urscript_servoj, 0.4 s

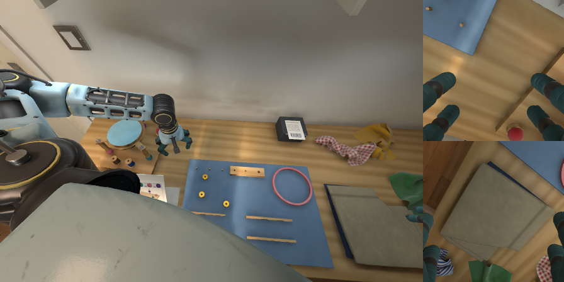R joints 86 94 -88 113 90 -88 -41, 378 -440 282, 0 0 -100, 50 87 0, 112, tips 19 -66 131, 19 66 131, -19 66 131, -19 -66 131. L joints 77 83 -106 130 67 -71 11, 333 317 156, 2 5 -100, -76 65 1, 70, tips 19 43 128, 19 -43 128, -19 -43 128, -19 43 128. Torso joints 805. Base. Head 29 57. Camera 113 33 711, 47 26 -84, 48 -88 0
servoj([1.5015, 1.6435, -1.5361, 1.9719, 1.5632, -1.5313, -0.7221]) # right
rq_move(0) # right
set_thumb([0.019, -0.066, 0.131]) # right
set_index([0.019, 0.066, 0.131]) # right
set_middle([-0.019, 0.066, 0.131]) # right
set_ring([-0.019, -0.066, 0.131]) # right
servoj([1.3456, 1.4572, -1.8456, 2.2613, 1.1657, -1.2305, 0.1882]) # left
rq_move(95) # left
set_thumb([0.019, 0.043, 0.128]) # left
set_index([0.019, -0.043, 0.128]) # left
set_middle([-0.019, -0.043, 0.128]) # left
set_ring([-0.019, 0.043, 0.128]) # left
set_torso([0.805])
set_base([0.000, 0.000, 0.0000])
set_head([0.4999, 1.0004])

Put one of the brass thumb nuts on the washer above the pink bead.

servoj([1.3194, 1.2761, -1.8664, 2.2386, 1.1206, -1.2523, 0.6842]) # left
rq_move(62) # left
set_thumb([0.018, 0.051, 0.131]) # left
set_index([0.019, -0.051, 0.131]) # left
set_middle([-0.019, -0.051, 0.131]) # left
set_ring([-0.019, 0.051, 0.131]) # left
set_base([0.000, 0.000, 0.0001])
set_head([0.4994, 0.9979])
